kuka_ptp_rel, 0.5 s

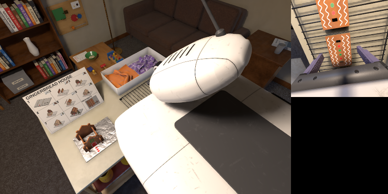R joints 90 93 -100 110 92 -79 -81, 616 -269 894, -1 4 -100, 98 18 0, 106. Torso joints 690. Base. Camera -4 247 1816, 53 -34 -77, -58 -81 -4

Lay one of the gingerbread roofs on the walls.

PTP_REL {A1 0.02, A2 -1.54, A3 -2.44, A4 -1.97, A5 -3.45, A6 1.65, A7 1.75}
